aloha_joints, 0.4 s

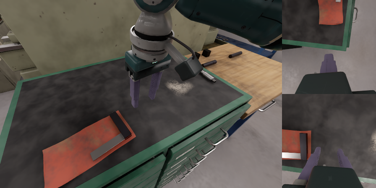R joints 39 28 -49 96 42 -96 40, 365 -149 961, 12 0 -99, 9 -100 1, 42. L joints 52 65 -61 109 82 -77 -38, 320 223 1021, 5 -25 -97, -98 -21 0, 0. Torso joints 701. Head -28 44. Camera 173 -39 1191, 64 -34 -69, -47 -88 0
[0.902, 1.127, -1.073, 1.907, 1.435, -1.345, -0.671, 0.00, 0.677, 0.496, -0.855, 1.670, 0.732, -1.681, 0.707, 0.53, 0.701, -0.488, 0.765]

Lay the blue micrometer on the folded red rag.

[0.903, 1.126, -1.074, 1.907, 1.434, -1.345, -0.670, 0.00, 0.504, 0.830, -0.681, 1.780, 0.783, -1.426, 0.600, 0.53, 0.701, -0.488, 0.766]
